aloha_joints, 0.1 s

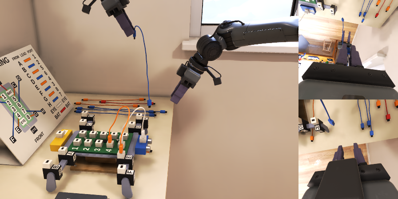R joints 29 16 -58 77 -57 -30 21, 397 49 115, -1 50 -87, 100 2 0, 32. L joints 46 63 -53 117 -73 3 46, 400 209 342, 1 -50 -86, 100 2 0, 13. Torso joints 661. Base. Camera -565 11 504, 91 13 -38, 14 -99 0
[0.811, 1.104, -0.932, 2.044, -1.267, 0.045, 0.809, 0.14, 0.499, 0.277, -1.004, 1.351, -0.991, -0.523, 0.369, 0.34, 0.661, 0.000, 0.000, 0.000]

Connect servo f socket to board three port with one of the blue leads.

[0.815, 1.097, -0.941, 2.046, -1.262, 0.038, 0.816, 0.00, 0.498, 0.275, -1.006, 1.345, -0.986, -0.520, 0.363, 0.34, 0.662, 0.000, 0.000, 0.000]
